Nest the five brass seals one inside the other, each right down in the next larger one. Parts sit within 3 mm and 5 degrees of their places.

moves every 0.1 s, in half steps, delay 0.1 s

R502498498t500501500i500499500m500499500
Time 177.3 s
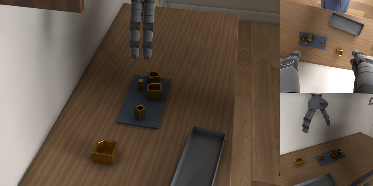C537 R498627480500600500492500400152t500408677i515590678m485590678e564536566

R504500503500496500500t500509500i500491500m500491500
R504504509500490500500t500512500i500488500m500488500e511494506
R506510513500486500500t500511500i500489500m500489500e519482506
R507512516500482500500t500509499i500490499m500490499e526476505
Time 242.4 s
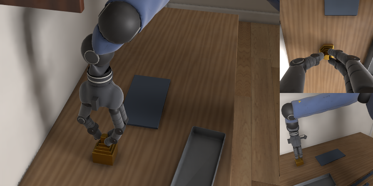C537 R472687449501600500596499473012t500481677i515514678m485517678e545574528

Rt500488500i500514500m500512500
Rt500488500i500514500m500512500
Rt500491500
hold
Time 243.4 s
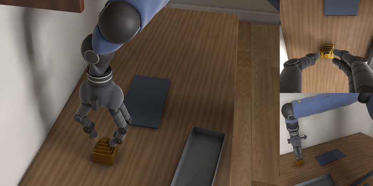C537 R472687449501600500596499473040t500468677i515530678m485530678e545574528

R513464521t500477500i500524500m500524500
R518468534t500474500i500527500m500527500
R527472543t500473500i500528500m500528500
R534478549t500471499i500528499m500527499
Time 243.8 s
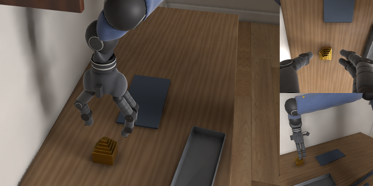C537 R475680455501600500596499473092t500442677i515556679m485556679e549570532

R540480550t500471499i500528499m500523500
R546482551t500481500i500522499m500518500e535488551
R552484550t500492501i500512499m500511500
R553484546t500495500i500504500m500508500
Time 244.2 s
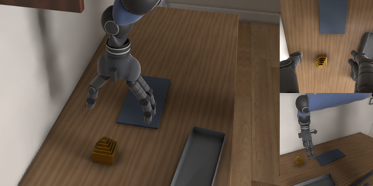C537 R484677466500600500596500473152t500411677i515589678m485585679e557568544

R554486540t500497499
R552486536t500498499
R550484529
R547486523e529492530
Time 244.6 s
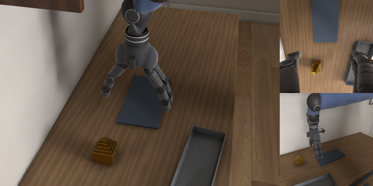C537 R495674475500600500596500473152t500408677i515591678m485591678e565566556

R542486516
R533488510
R519492506
R508496501
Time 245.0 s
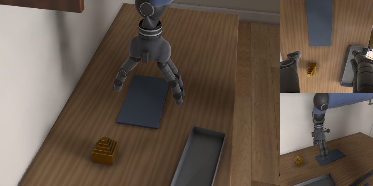C537 R503672479500600500596500473152t500408677i515591678m485591679e571565562

hold
hold
hold
hold
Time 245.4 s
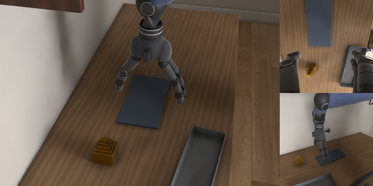C537 R503672479501600500596499473152t500408677i515591678m485591679e572564562

hold
hold
hold
hold
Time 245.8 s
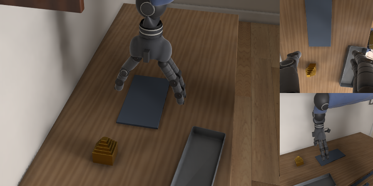C537 R503672479501600500596499473152t500408677i515591678m485591679e572564562

hold
hold
hold
hold
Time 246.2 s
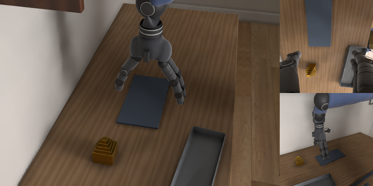C537 R503672479501600500596499473152t500408677i515591678m485591679e572564562

done
